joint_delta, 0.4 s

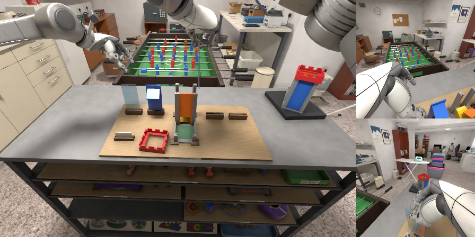R joints 112 34 -74 71 -118 116 -37, 711 -59 330, 56 2 -83, 8 -100 3, 0, tips 18 44 134, 25 60 133, 6 58 131, -11 43 72. L joints 93 68 -86 76 -62 41 -150, 753 188 242, 1 -56 -83, -100 3 -3, 40, tips 12 -12 134, 16 -90 135, 7 -47 80, -11 -44 71. Torso joints 655. Camera 142 4 484, 78 0 -63, 0 -100 0

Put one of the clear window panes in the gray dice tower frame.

R503489485491510502520500t504518493i498491496m499493496r500500500 L500500500500500500500501t500500500i500499500m500500500r500500500
